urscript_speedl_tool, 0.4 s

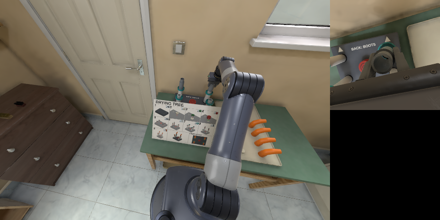R 359 527 677, 5 94 34, 99 0 -15, 37. Base. Head 10 51. Camera 769, 0 77 63, 100 0 0

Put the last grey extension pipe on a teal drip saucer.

speedl(in_tool([-0.017, 0.001, 0.051, 0.00, 0.00, 0.00]), a=5)
rq_move(255)
set_base([0.000, 0.000, 0.000])
set_head([0.00, 0.00])
